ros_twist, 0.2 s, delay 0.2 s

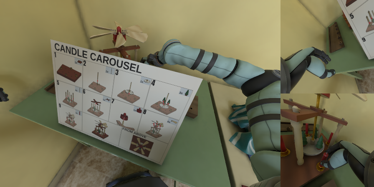R 646 -139 79, -3 45 -89, 100 8 0, 8, tips 13 27 104, 20 48 105, 5 47 105. L 489 333 130, 0 0 -100, -100 7 0, 27, tips 12 -19 104, 20 -59 105, 5 -59 105. Base. Head -14 32. Camera 250 -21 393, 61 -21 -77, -23 -97 8

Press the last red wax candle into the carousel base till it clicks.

right_twist: {linear: {x: 0.001, y: 0.000, z: 0.024}, angular: {x: 0.00, y: 0.00, z: 0.00}}
right_gripper: {position: 0.000}
right_thumb: {thumb_x: 0.000, thumb_y: -0.005, thumb_z: 0.005}
right_index: {index_x: 0.000, index_y: 0.000, index_z: 0.000}
right_middle: {middle_x: 0.000, middle_y: 0.000, middle_z: 0.000}
left_twist: {linear: {x: 0.000, y: 0.000, z: 0.000}, angular: {x: 0.00, y: 0.00, z: 0.00}}
left_gripper: {position: 0.028}
left_thumb: {thumb_x: 0.000, thumb_y: 0.000, thumb_z: 0.000}
left_index: {index_x: 0.000, index_y: 0.000, index_z: 0.000}
left_middle: {middle_x: 0.000, middle_y: 0.000, middle_z: 0.000}
cmd_vel: {linear: {x: 0.000, y: 0.000}, angular: {z: 0.00}}
head: {pan: 0.00, tilt: 0.00}
